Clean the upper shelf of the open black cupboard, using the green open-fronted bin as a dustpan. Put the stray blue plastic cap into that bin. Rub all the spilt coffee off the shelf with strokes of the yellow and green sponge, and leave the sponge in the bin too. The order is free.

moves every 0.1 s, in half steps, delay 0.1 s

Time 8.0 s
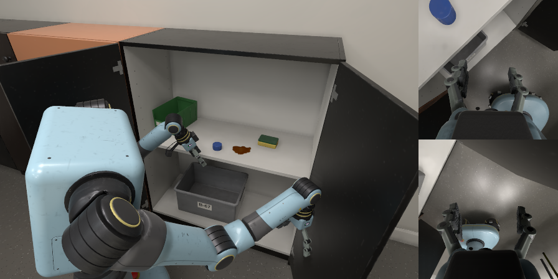C532 R573694394500600500539500408104e504653359 L489671486543588518539500408080e400667474

hold
E440500
hold
hold
hold
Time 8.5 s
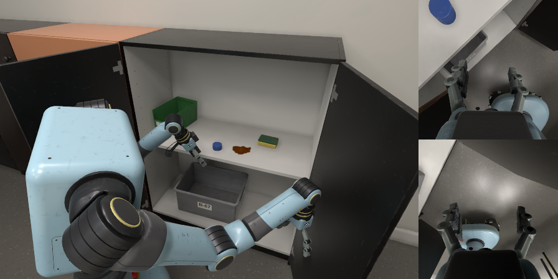C532 R573694394500600500539500408104e504653359 L489672486543588518539500408080e400667474

hold
hold
E499495
E500476
E500452
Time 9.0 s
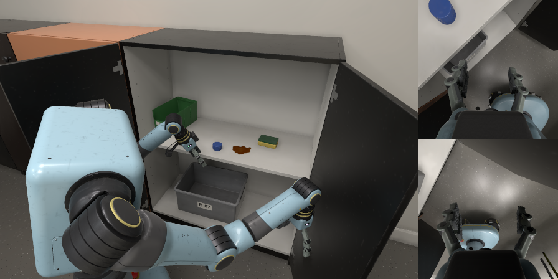C532 R573694394500600500539500408104e504653359 L489672486543588518539500408080e400667474

E500436
E500442
hold
hold
hold
